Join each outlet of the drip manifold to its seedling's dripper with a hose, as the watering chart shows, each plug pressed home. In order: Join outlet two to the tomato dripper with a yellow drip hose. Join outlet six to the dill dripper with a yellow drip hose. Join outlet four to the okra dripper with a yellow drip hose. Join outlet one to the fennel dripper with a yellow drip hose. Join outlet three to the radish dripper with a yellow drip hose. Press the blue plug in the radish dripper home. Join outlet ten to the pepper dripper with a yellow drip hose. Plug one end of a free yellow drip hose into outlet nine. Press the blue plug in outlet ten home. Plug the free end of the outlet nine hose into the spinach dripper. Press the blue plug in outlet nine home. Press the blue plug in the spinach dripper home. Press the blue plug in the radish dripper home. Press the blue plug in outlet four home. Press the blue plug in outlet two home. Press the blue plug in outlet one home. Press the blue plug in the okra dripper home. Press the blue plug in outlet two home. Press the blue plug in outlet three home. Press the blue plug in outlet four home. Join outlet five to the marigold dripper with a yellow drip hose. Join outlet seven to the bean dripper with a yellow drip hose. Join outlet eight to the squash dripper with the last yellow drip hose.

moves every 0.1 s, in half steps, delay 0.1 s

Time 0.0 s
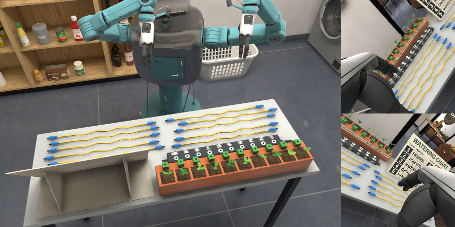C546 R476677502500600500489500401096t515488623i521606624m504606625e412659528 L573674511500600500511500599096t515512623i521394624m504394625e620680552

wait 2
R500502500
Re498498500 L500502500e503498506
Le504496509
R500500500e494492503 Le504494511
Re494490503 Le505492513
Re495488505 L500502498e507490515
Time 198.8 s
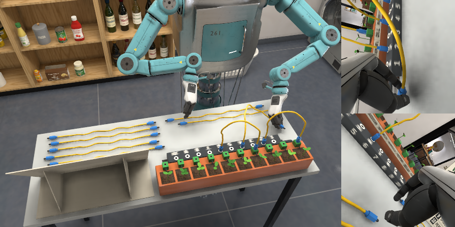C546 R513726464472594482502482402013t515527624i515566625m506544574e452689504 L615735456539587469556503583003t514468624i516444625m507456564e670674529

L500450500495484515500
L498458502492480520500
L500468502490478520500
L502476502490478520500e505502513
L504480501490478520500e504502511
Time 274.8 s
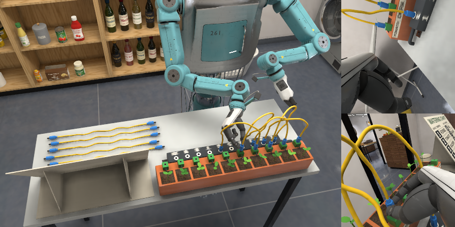C546 R561715412534555424411494456001t517536624i517558625m506545562e505697494 L629723475557582507483504598014t515474624i515433625m507457574e661685530

R500508500
R500510500t502517494i502483493
Rt502519493i502481492
Rt502523491i503477490
Rt502526489i504474488
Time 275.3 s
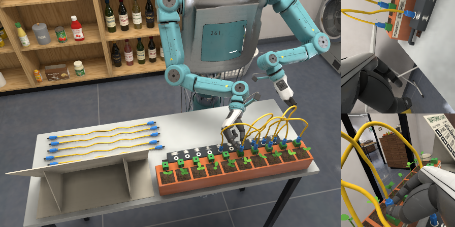C546 R561716412534555424410494456000t518537624i516557625m506545562e505697495 L629723475557582507483504598014t515474624i515433625m507457574e661685530

Rt502529486i506471485
Rt503532484i507468482
Rt501527486i505473485m500500501
Rt501521490i504479489
R501506496t498499501i500501501m500499512
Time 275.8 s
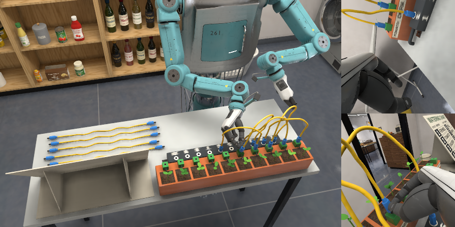C546 R561716413534555424410494456000t518543622i517552623m506545563e505697495 L629723475557582507483504598014t515474624i515433625m507457574e661685530

R501512496t498500500m500499510
R501514496t498501500m500499509
R502512498t498504500i500496499m500500502
R502512498t499503500i500497499m500500499
R501514496
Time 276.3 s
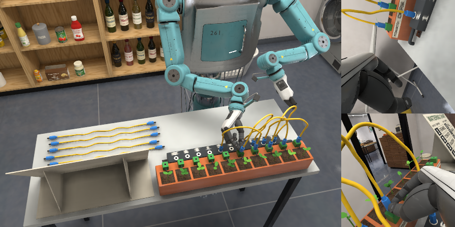C546 R561718413534554424411494456000t517542623i516554625m507543573e505698495 L629723475557582507483504598014t515474624i515433625m507457574e661685530

R501514496t499504499i501495498m500500498
R501512496t499505498i501494498m500500498
R501514494t499506498i501493498
R501514494t499507497i501492497
R501514494t499508497i502491496m500500499
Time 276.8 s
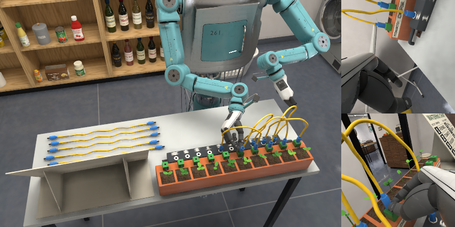C546 R561719413534554423410494456000t517543623i516554625m507543570e505698496 L628723475557582507483504598014t515474624i515433625m507457574e661685530

R501514494t499509497i502490496m500500499
R501514494t499504499i501495498
Rt498502499i500496499
Rm500500501
hold
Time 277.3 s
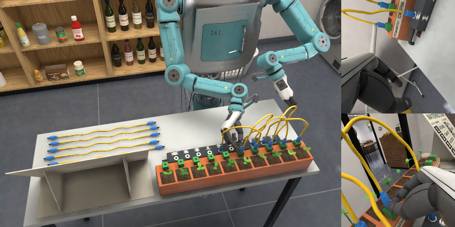C546 R561719413534554423410494456000t517542623i516554625m507543570e505698496 L628723475557582507483504598014t515474624i515433625m507457574e661685530

Rt499504499i501495498
Rt498502500i500497499
R501508494t498493501i500505500m500500502
Rt498485502i499512501
R501506496t498483501i499514501m500500502
R503500495502500500500t497481502i499512501m500500502
R505494495504504499500t495483501i499505500
